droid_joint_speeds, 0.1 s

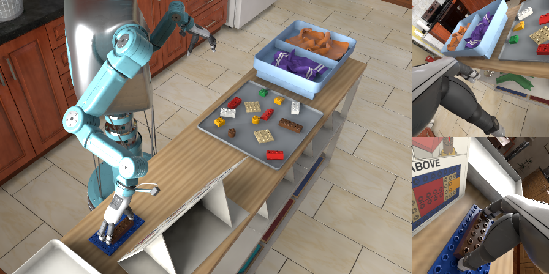R joints -41 7 72 108 10 -91 85, -108 -625 808, -1 0 -100, -83 -56 0, 92, tips 14 -5 124, 21 103 125, 4 101 125. L joints 23 -6 -35 131 -19 -115 23, 405 65 951, 0 0 -100, -100 0 0, 96, tips 15 12 123, 21 -106 124, 4 -106 125. Torso joints 310. Base. Camera -106 -1355 1915, 26 66 -71, 94 -33 3

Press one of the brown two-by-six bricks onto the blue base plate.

[0.00, 0.00, 0.00, 0.00, 0.00, 0.00, 0.00, 0.20, -0.002, -0.018, 0.000, 0.001, 0.012, 0.001, 0.000, 0.000, 0.000, 0.00, 0.00, 0.00, 0.00, 0.00, 0.00, 0.00, 0.00, 0.000, 0.000, 0.000, 0.000, 0.000, 0.000, 0.000, 0.000, 0.000, 0.000, 0.000, 0.000, 0.00]
